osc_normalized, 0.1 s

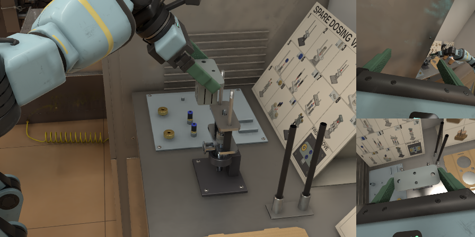R 521 -411 263, 68 -15 -72, -22 -98 0, 100. L 332 211 546, 70 -70 -14, -70 -71 7, 110. Base. Camera 210 -1063 646, 30 77 -56, 93 -35 2

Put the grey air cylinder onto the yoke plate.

[0.053, -0.007, 0.001, 0.000, 0.000, 0.000, -0.63, 0.000, 0.000, 0.000, 0.000, 0.000, 0.000, -1.00, 0.000, 0.000, 0.000]
